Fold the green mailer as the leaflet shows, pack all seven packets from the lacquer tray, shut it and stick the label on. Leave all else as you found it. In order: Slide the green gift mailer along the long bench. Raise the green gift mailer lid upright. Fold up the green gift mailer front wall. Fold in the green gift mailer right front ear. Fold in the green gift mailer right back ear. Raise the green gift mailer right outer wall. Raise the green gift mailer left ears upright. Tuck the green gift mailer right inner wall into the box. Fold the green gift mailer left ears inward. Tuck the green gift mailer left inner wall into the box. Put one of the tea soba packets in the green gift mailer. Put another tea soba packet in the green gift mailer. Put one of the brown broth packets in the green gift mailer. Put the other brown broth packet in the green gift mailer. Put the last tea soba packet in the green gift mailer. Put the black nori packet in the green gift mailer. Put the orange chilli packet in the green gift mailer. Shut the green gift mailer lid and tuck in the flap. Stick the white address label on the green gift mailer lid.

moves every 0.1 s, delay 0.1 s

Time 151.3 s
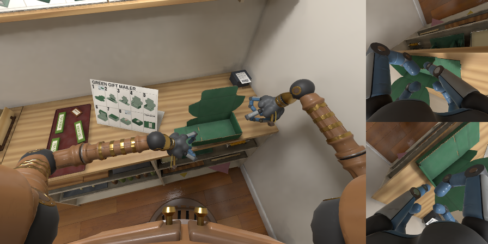C557 R594684374466593514466474590015t500500679i535500633m500534632r466500632e647631264 L508711343554581525438558447015t500500679i534500632m500466632r466500632e372640295 E501557

Rt500496502i500500503m500501504r499500503
Rt500471510i509500522m500510523r490500522
Rt500433512i536500543m500537544r463500543
Rt500410501i564500541m500564541r436500541
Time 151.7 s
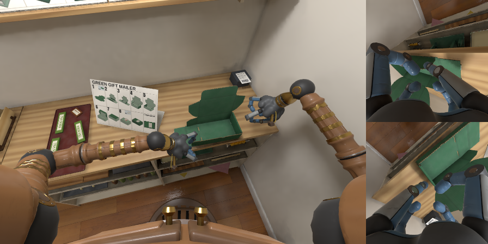C557 R594684374466593514466474591058t500468689i546500658m500546658r454500657e647631265 L508711343554581525438558447015t500500679i534500632m500466632r466500632e371640295 E501557

Rt500426492i563500522m500562522r438500522
Rm500539503
Rt500481493i516500498m500516498r484500498
hold
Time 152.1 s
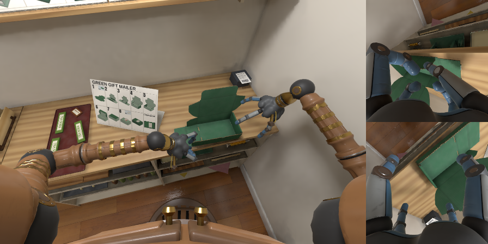C557 R594684374466593514466474591194t500394681i608500680m500608680r392500680e647631265 L508711343554581525438558447015t500500679i534500632m500466632r466500632e371640295 E501557

Rt500495497
hold
R498498499501498500500t500510500i495500500m500495500r505500500
R497498501502494500500t500514500i490500500m500489500r510500500
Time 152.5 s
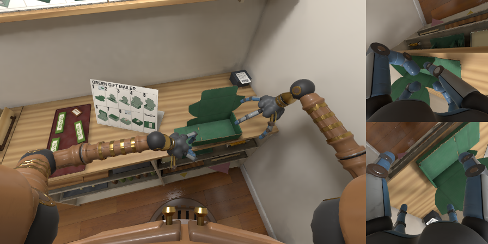C557 R594684374466593514465474590195t500392679i608500679m500608679r392500679e647631265 L508711343554581525438558447015t500500679i534500632m500466632r466500632e371640295 E501557

R495497502503490499500t500512500i489500500m500489500r511500500
R493496503504486499500t500507499i490500499m500490499r511500499
R492495504504484499500t500505500i490500500m500490500r511500500
R493495504505484499500t500504500i490500500m500489500r511500500
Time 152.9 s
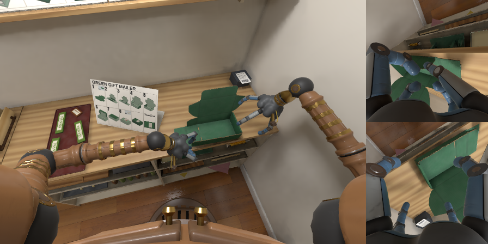C557 R592683376465593512448470580168t500406679i594500679m500593679r407500679e648628268 L508711343554581525438558447015t500500679i534500632m500466632r466500632e371640295 E501557

R492495504505484499500t500505500i489500500m500489500r512500500
R491496504504486499500t500507500i489500500m500489500r511500500
R488499504502489499500t500508500i489500500m500489500r512500500
R484505504500492500500t500508500i489500500m500489500r512500500
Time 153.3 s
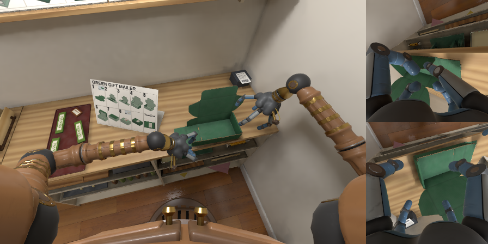C557 R588682378464593509432467565146t500414679i580500679m500580679r421500679e648626273 L508711343554581525438558447015t500500679i534500632m500466632r466500632e371640295 E501557

R481510504499495499500t500508500i489500500m500489500r512500500
R477514504498496499500t500508500i489500500m500488500r512500500e492500521
R474517505497496499500t500509500i488500500m500488500r512500500
R473519504496496499500t500509500i488500500m500488500r512500500
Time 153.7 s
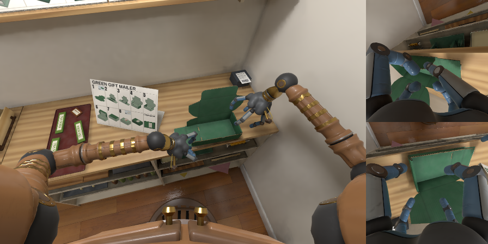C557 R579688380464593503427469561122t500425679i567500679m500566679r436500679e644627281 L508711343554581525438558447015t500500679i534500632m500466632r466500632e371640295 E501557

R474519503496496498500t500510500i488500500m500488500r512500500
R475517503497496498500t500512500i487500500m500488500r512500500
R477515503497497499500t500512500i487500500m500487500r512500500
R481512502498498499500t500512500i487500500m500487500r512500500
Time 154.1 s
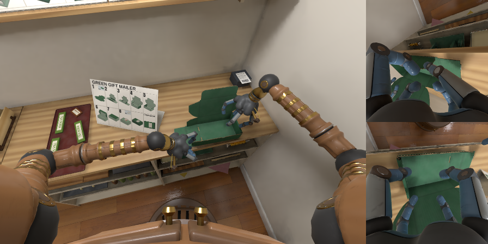C557 R569696382466594495423475558093t500439679i552500679m500551679r450500679e638628291 L508711343554581525438558447015t500500679i534500632m500466632r466500632e372640295 E501557

R487508502499498500500t500512500i487500500m500487500r513500500
R494503501t500512500i487500500m500487500r513500500
R499500499500500500500t500512500i486500500m500487500r513500500
Rt500512500i486500500m500487500r513500500
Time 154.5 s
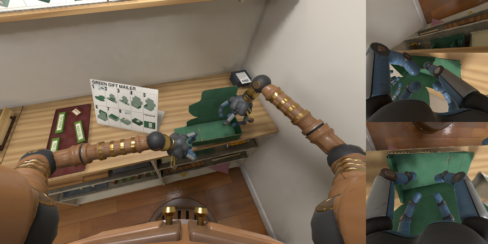C557 R565699382466594493422476557062t500454679i536500680m500536680r465500679e636629293 L508711342554581525438558447015t500500679i534500632m500466632r466500632e372640295 E501557

Rt500512500i486500499m500486499r513500499
Rt500512500i487500499m500487499r512500499
Rt500512500i493500499m500493499r506500499
Rt500512500i495500500m500495500r505500500
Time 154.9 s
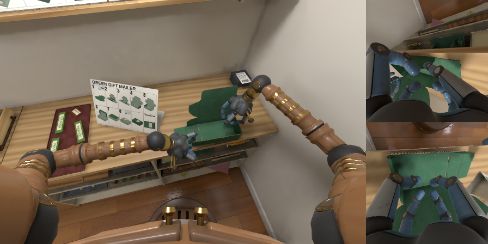C557 R565699382466594494422476557032t500470679i521500679m500521679r479500679e636629293 L508711343554581525438558447015t500500679i534500632m500466632r466500632e372640295 E501557

Rt500507500i498500500m500499500r501500500
Rt500506497i488500495m500488495r512500495
Rt500502500i499500500m500499500r501500500
R499507499t500504499i495500498m500495498r505500498
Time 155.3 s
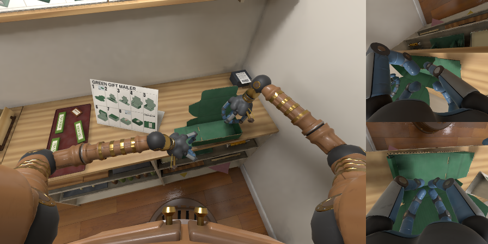C557 R566699382466594494422476557017t500478678i515500677m500515677r485500677e636629293 L508711343554581525438558447015t500500679i534500632m500466632r466500632e372640295 E501557

R497526499t500511495i487500492m500487492r513500492e493506502
R497543500t500502500i504500501m500503501r497500501
R497551501t500502499i498500499m500497499r502500499
R497547501t500496503i508501504m500507504r492500504
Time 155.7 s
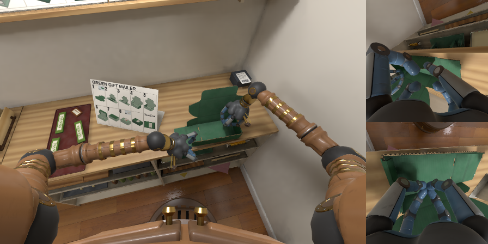C557 R565715383466594493422476557011t500483677i514499676m500514676r487500676e631634293 L508711343554581525438558447015t500500679i534500632m500466632r466500632e372640295 E501557

R498535500501499499500t500498502
R499522499e493505503
R499514499e495503503
R500510499r499500501e496503502
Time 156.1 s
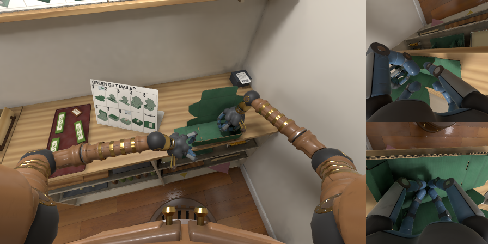C557 R565726384467594493421476557014t500485677i518500679m500518679r483500677e628637294 L508711343554581525438558447015t500500679i534500632m500466632r466500632e372640296 E501557

R499510499t500496503e496503501
R499509499t500494504r496499503
Rt500492504r495498503
Rt500490505r494497504
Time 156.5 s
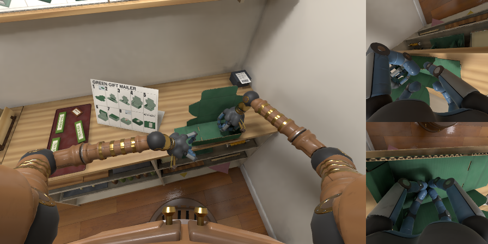C557 R565726384468594493421477557012t500487676i519500679m500518679r485502677e628637296 L508711343554581525438558447015t500500679i534500632m500466632r466500632e372640296 E501557

Rt500489505r493497504 L509505502
Rt500488506 L528516508
Rt500488506r492497505 L533519513
Rt500487507r491497505 L518510515
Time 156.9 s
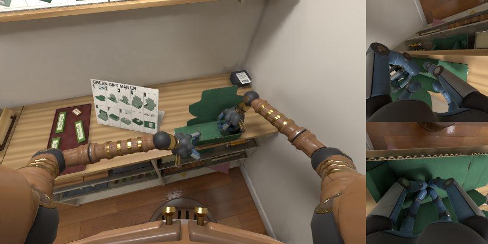C557 R565726384467594494421477557013t500486676i519500679m500518679r485501677e628637295 L517716347554581524438557447015t500500679i534500632m500466632r466500632e381645300 E501557

R499509499500500501500t500486507r490497505 L501501520
Rt500485507r489497505 L493498531
Rt500484508r488497506 L496497538502503500500
Rt500483508 L507498536504510501500
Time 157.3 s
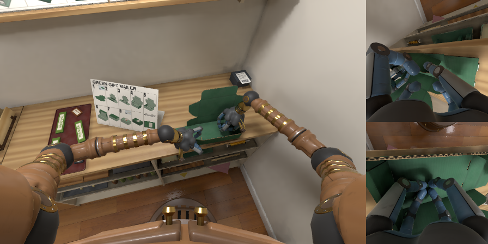C557 R565726385467594494421476557013t500485676i519500679m500518679r485500677e628637296 L517716359554581524437558448015t500501679i534500632m500466632r466500632e383641307 E501557

Rt500483508r487497506 L518498529506515500500
Rt500482508r486497506 L525499520507517499500e519474541
Rt500481508 L528500512505516500500t500499499
Rt500481509r485497507 L529500505501514502500
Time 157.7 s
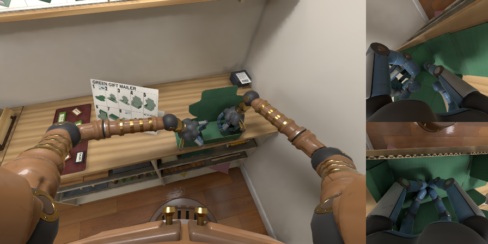C557 R565726384467594493421476557014t500485677i519500679m500518679r485500677e628637295 L527716368558579517427561470015t500500679i534500632m500466632r466500632e392630325 E501557

Rt500480509r484498507 L528499498496512503500
Rt500480509 L525499492492510501500
Rt500479509r483498507 L520499489491507499500
L513499489493504499500t500499500e514493510
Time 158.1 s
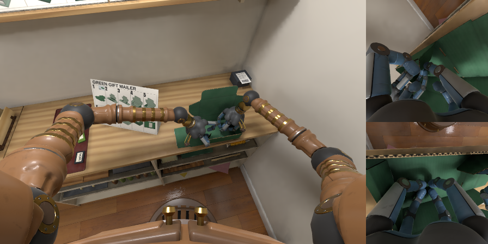C557 R564726384467594493421476557015t500484677i519500679m500518679r484499678e628637295 L537717365558581503421557476015t500500679i534500632m500466632r466500632e401623335 E501557

Rt500478509r482499507 L507499491496501499500e507497505
Rr482499507 Lt500499500
Rr481499507 L497495503503498500500
Rt500478509 L489487514509495501500
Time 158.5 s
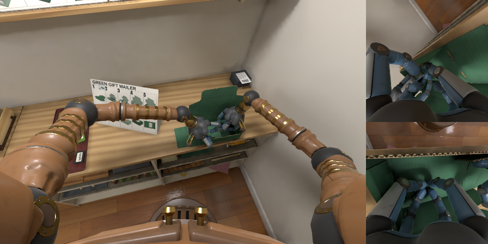C557 R564725384467594494421476557015t500484677i519500679m500518679r484499678e628637295 L539715364559581500422557475014t500500679i534500632m500466632r466500632e404621337 E501557

Rr480500507 L475480518512494500500
L456477512510496498500e453492482
Rt500477509r480500508 L440486504501497498500e447482482
L432504501489494500500e454475486
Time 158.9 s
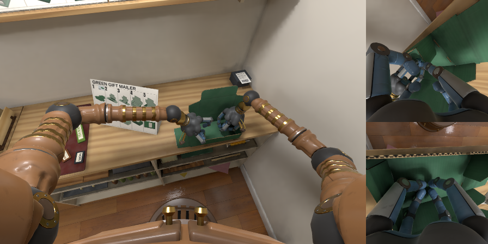C557 R564725384467594494421476557015t500484677i519500679m500518679r482499678e628637295 L522707369559579513424561476014t500499679i534500632m500466632r466500632e386618331 E501557

Rr480500508 L433515513485490501500t500501500e466477490
Rt500477509 L441515541491486501500e479486493
Rr480501508 L460513559497486501500e497495501
Rr479501508 L487514561e520502514
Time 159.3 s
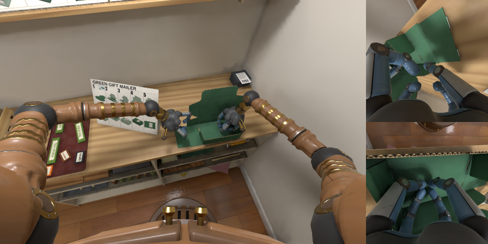C557 R565725385467594494421476557015t500483678i519500679m500518679r482499678e628637295 L497714384557581513431556455015t500500679i534500632m500466632r466500632e377612327 E501557

R501511497 L504513547500498501500e529505518
L507507523
hold
Rr479502509 L501499499
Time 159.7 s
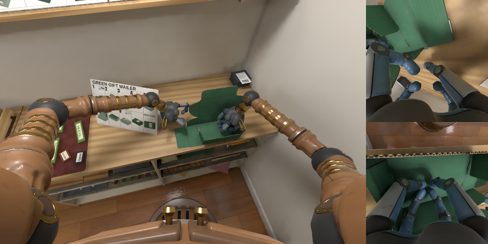C557 R564726384467594494421476557015t500483678i519500679m500518679r482499678e628637294 L498717396556582513431555453015t500500679i534500632m500466632r466500632e383613331 E501557

Rt500477509r478502509
hold
hold
L502501500
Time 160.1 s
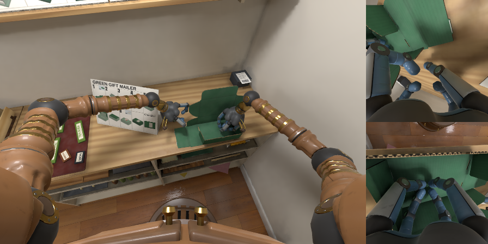C557 R565726384467594494421476557016t500483678i519500679m500518679r482499678e628637295 L498717397556582514431555453015t500500679i534500632m500466632r466500632e384613331 E501557

Rr477503509
L501500500
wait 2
Rr476504509 L522500502
L540500502502502500500e530504516
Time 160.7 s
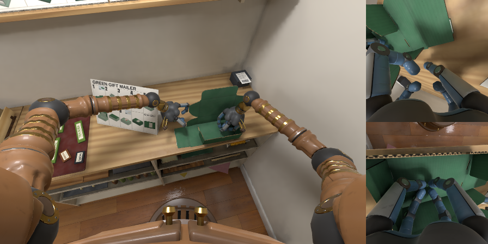C557 R565726384467594494421476557016t500483678i519500679m500518679r482499678e628637295 L499717397556582514431555453015t500500679i534500632m500466632r466500632e387614333 E501557

L534499484509514500500e517500510
L516497468515523500500
L512497467513511494500
Rt500477508r475504509 L519497473506493487500
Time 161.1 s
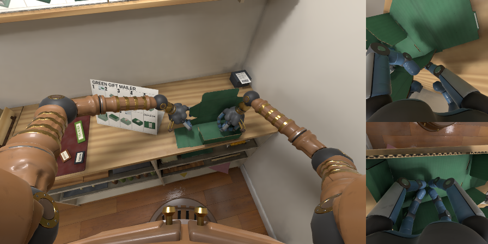C557 R564726384467594494421476557016t500483678i519500679m500518679r482500678e628637294 L511717389559579514424561477015t500501679i534500632m499466632r466500632e387616332 E501557

L524497478504487487500t500499500m502499501e491552457
L525498487506487492500e502556455
Rt500481507r478502508 L525499494508488496500t500498499m503497502e513554457
Rt500483507r479502508 L526499498508488498500m504496503e521551459
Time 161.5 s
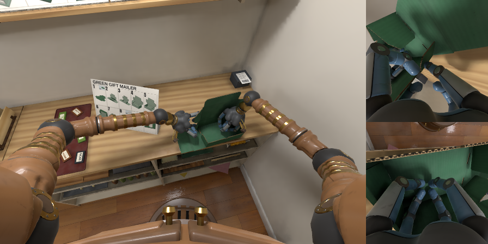C557 R566725384468595494421477557021t500478679i519500679m500518679r479502680e629637295 L519716384567568531439573469014t500502680i534500632m498468630r466500632e386637314 E501557

Rt500499501i496500498m500496498r501499500 L529500502508488498500e530551461
Rt500507497i491500495m500491495r511499494 L531501507507490497500t500496498m505495504e537546466
Rt500511495i486500493m500486493r517498491 L531502514503493495500m505494505e535528485
Rt500507496i488500493m500489493r514498492 L527503518499496494500t500495497m506494505
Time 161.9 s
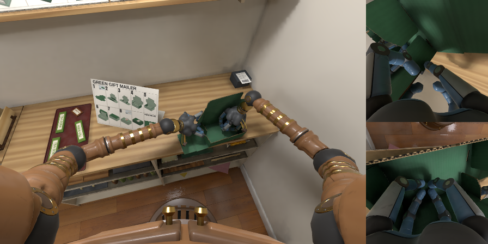C557 R566726384467594495422476558007t500486675i513500676m500513676r486501676e629638294 L528715387565560546450580466015t500502680i534500632m497467631r466500632e396652302 E501557

Rt500502500i490500494m500490494r510499495 L517501517499499494500m506495503
Rr508499496 L510501512501501496500m506496502
L506500506m505498501
L503497498
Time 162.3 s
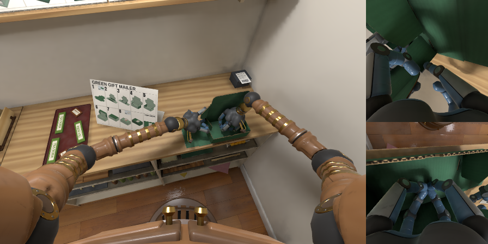C557 R565727384466594495422475557001t500490673i511500675m501511675r489501674e628638293 L532717393569556546457583464017t500500678i534500632m501463634r466500632e399651306 E501557

Rt500500501i492500496m499492496r507499497 L500489482500502503500m504500500
Rt500499502i494500497m499494497r505499498 L494479468499505506500m503500500e483494497
Rt500498501i495500497m499495497r504499498 L477468462495509508500m503500500e469489493
Rt500497502i496500498m499496498r503499499 L461467463493512508500t500499500m503500500e463489486
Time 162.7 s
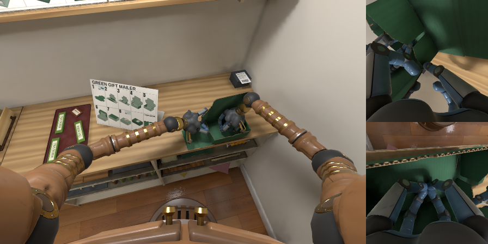C557 R565727383467594495421476557002t500490673i511500675m501511675r490501674e628638293 L530712387568559543452580464015t500498678i534500632m501464634r466500632e395650304 E501557

Rt500496503i498500499m499498499r501499500 L454482473495512508500t500501501m503501499e463484488
Ri499500499r500499500 L454500483499510507500t500502501m501501499
Ri498500499 L454509488501510506500t500502501m499502499
Ri498500499m499498499 L452513488500510507500m497501499
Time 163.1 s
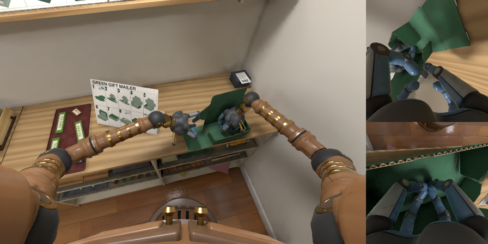C557 R565727384467594494421476557004t500489673i512500676m501512676r489501674e628638294 L510705374566570529437572470015t500499678i534500632m504464633r466500632e375641299 E501557

Rt500496503 L450520487498511509500m497501499
Ri498500499r500499501 L450526487497512510500
Rm499498499 L453527490497512510500
Ri499500499 L462524493496510508500
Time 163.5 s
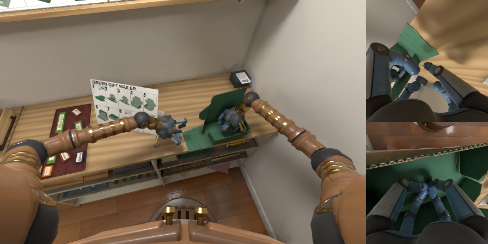C557 R565727384467594493421476557004t500489673i513500676m501513676r489501674e628638295 L492713369561577520426564479015t500500679i534500632m501465632r466500632e365629301 E501557

Rt500496503m499499499 L479514496497506505500
Ri499500500r499500501
Rt500495503 L500500499
Rt500496503
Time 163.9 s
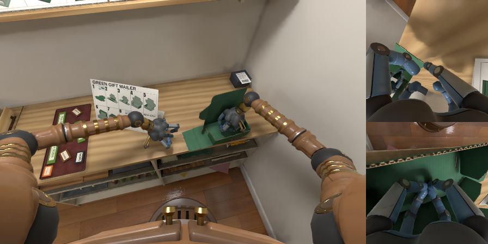C557 R565727384467594493421476557005t500489674i513501676m501513676r489500675e628638294 L481720367557582511420558485015t500500679i534500632m500466632r466500632e362622305 E501557

hold
hold
L499499500
hold
Rt500495503 L499500499
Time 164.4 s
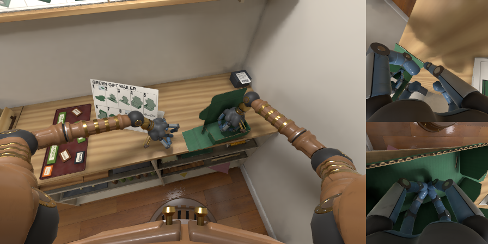C557 R565727384467594493421476557005t500489674i513501676m500513676r489500675e628638294 L481720367556582511420557484015t500500679i534500632m500466632r466500632e362622305 E501557

Ri500499499m500499499r498500501
hold
Rt500496503i499499499m500498499r499500501
R498501499t500498502i495500498m499495498r503499499 L505498500500499500500
R498493499t500500501i492500496m499492496r505499497 L512497502500497500500
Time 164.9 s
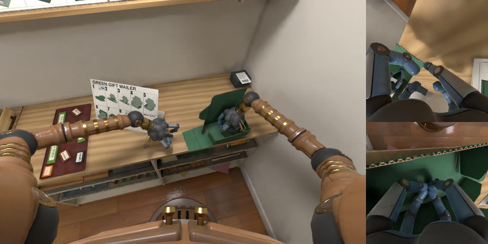C557 R565727384467594493421476557005t500489673i513500676m501514676r489501675e628638294 L481720367556582511420557484015t500500679i534500632m500466632r466500632e362622305 E501557

R503490504501497501500 L519495503500496500500
R513492511503494501500t500494504i507500503m500507503r493500504 L524494504500495499500
R520495514504492502500 L528493504501494499500
R494500494499502500500 L492500496500502501500
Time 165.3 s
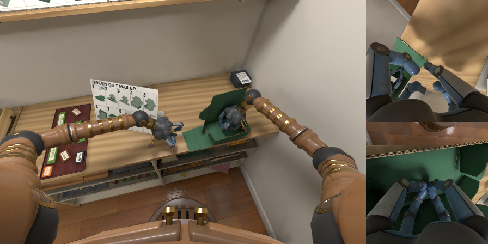C557 R568724386466594494418474551010t500485677i514500676m500514677r486500677e629635295 L490718369556581515422558479015t500500679i534500632m500466632r466500632e368628305 E501557

R485501487
hold
L499501498500500499500
hold
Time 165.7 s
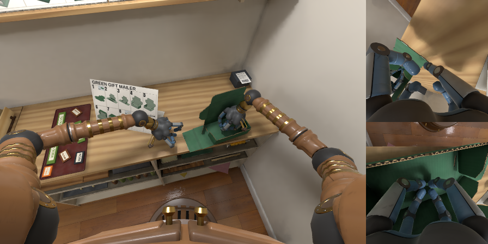C557 R566724384467594494420475554017t500481679i518500678m500519678r482500679e628637294 L487718367556582513420557481015t500500679i534500632m500466632r466500632e365624306 E501557

R506500503501498500500 L509498502500498500500
R521499513504492501500 L530494507501494499500
R527501518505489502500 L544492509501491499500
R517508511504493501500 L540492508501492500500
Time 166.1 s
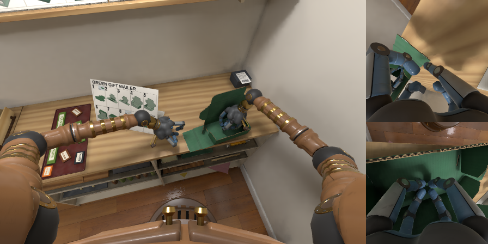C557 R572724388466594494416473547018t500481679i518500678m500519678r482500679e629635296 L495717370556581516423559476015t500500679i534500632m500466632r466500632e372631307 E501557

R504511503e496500507 L530492506501493500500
R498512500 L521493504500495499500
R497513500498500499500t500494504r496499502 L514496504500496499500
R496512500494500498500t500491505 L506499503
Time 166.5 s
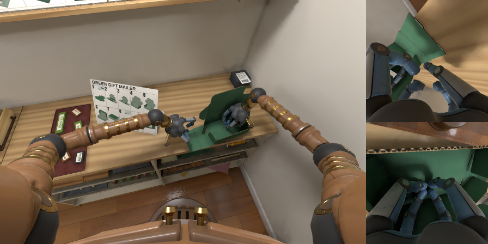C557 R574726391466594496415471543012t500487675i518500678m500519678r485502677e628634298 L506714373555581521425559470015t500500679i534500632m500466632r466500632e378636309 E501557

R496511500491500497500t500489506r493497503
R496511500490500497500t500487507r492496505 L500500500
R496511500491500497500t500486507r490495505
Rt500484508r489495506
